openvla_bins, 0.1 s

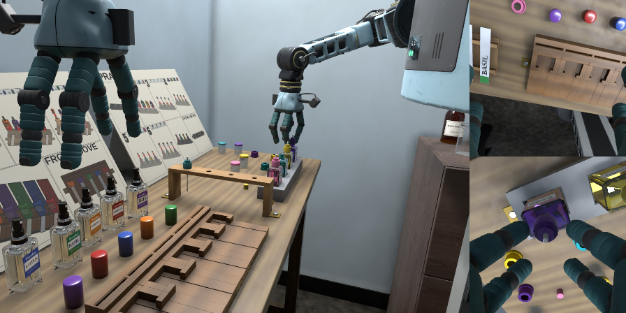R 149 -51 998, -4 96 27, -64 18 -75, 28, tips 18 -22 131, 19 22 131, -19 22 131, -19 -22 131. L -149 -20 358, -4 96 27, 13 -26 96, 112, tips 19 66 131, 19 -66 131, -19 -66 131, -19 66 131. Base. Camera 301, 4 -96 -27

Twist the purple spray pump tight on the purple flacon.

127 129 125 130 88 117 63 128 128 128 128 128 128 128 128 128 128 128 128 128 128 128 128 128 128 255 128 128 128 128 128 128 128 128 128 128 128 128 128 128 128
